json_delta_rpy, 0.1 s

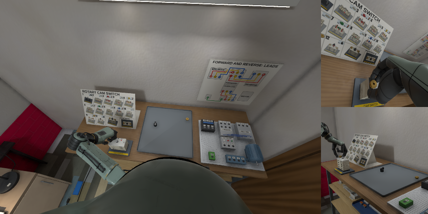R 392 430 112, 0 0 -100, 91 -42 0, 29, tips 20 32 148, 31 81 150, 8 81 150, -13 48 79. Base. Camera 103 16 952, 60 13 -79, 21 -98 0

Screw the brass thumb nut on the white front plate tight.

{"arm": {"position": {"x": -0.2, "y": -0.6, "z": -0.2}, "rotation": {"roll": 0.2, "pitch": 0.1, "yaw": 3.3}, "grip": 0.25}}
